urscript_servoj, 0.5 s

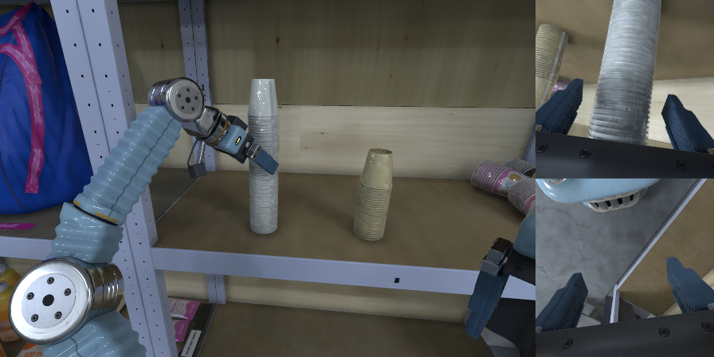R joints -78 26 -34 57 0 115 45, 309 47 145, 0 0 -100, 0 100 0, 94. L joints 119 34 142 69 -50 84 -7, 372 549 181, 77 5 -64, -7 100 0, 94. Torso joints 254. Camera 29 75 367, 58 73 -36, 78 -62 0
servoj([-1.3581, 0.4505, -0.5883, 0.9951, -0.0002, 2.0150, 0.7863]) # right
rq_move(0) # right
servoj([2.0724, 0.5952, 2.4785, 1.2020, -0.8801, 1.4696, -0.1206]) # left
rq_move(0) # left
set_torso([0.254])

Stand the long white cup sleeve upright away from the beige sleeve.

servoj([2.1445, 0.5668, 2.5086, 1.1652, -0.8528, 1.6799, -0.1581]) # left
